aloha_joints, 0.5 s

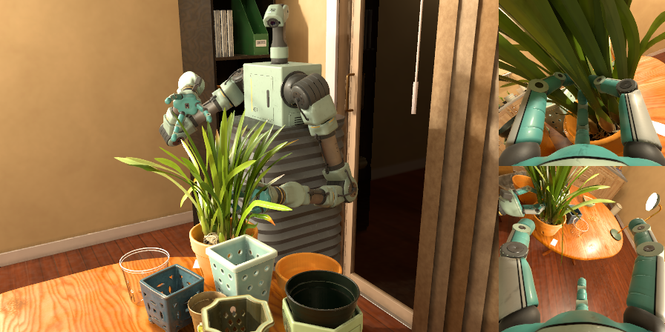R joints 54 19 -40 140 79 -98 148, 428 57 1133, 46 80 -37, 87 -50 1, 142, tips 0 -82 147, 71 41 147, -71 41 147. L joints -22 5 20 127 -8 -5 112, 422 388 963, 94 25 23, 26 -97 0, 20, tips 0 17 144, 17 -10 145, -16 -7 145. Torso joints 380. Camera 936 1421 1398, -46 -84 -28, -87 49 -3
[-0.378, 0.084, 0.350, 2.209, -0.132, -0.084, 1.950, 0.14, 0.000, 0.017, 0.144, 0.017, -0.010, 0.145, -0.016, -0.007, 0.145, 0.934, 0.331, -0.692, 2.442, 1.379, -1.706, 2.580, 1.00, 0.000, -0.082, 0.147, 0.071, 0.041, 0.147, -0.071, 0.041, 0.147, 0.380]

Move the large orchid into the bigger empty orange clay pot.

[-0.382, 0.003, 0.350, 2.256, -0.135, -0.189, 1.925, 0.36, 0.000, 0.038, 0.148, 0.023, -0.014, 0.147, -0.029, -0.018, 0.147, 0.935, 0.332, -0.690, 2.439, 1.381, -1.703, 2.577, 1.00, 0.000, -0.082, 0.147, 0.071, 0.041, 0.147, -0.071, 0.041, 0.147, 0.380]
